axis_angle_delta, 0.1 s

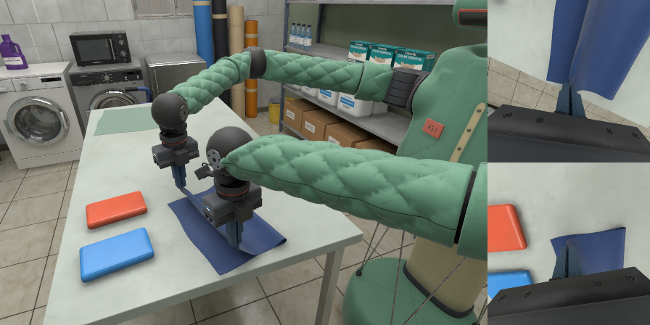R 891 -200 65, 0 0 -100, -97 -26 0, 3. L 823 60 65, 0 0 -100, -97 -26 0, 3. Camera 965 497 508, -31 -81 -49, -93 36 -2

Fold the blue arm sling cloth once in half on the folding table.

right position: 1.1 0.3 -1.0; rotation: -0.29 0.96 0.01 0.1; gripper: 0.3
left position: 1.1 0.3 -0.9; rotation: -0.13 0.97 0.22 0.1; gripper: 0.3
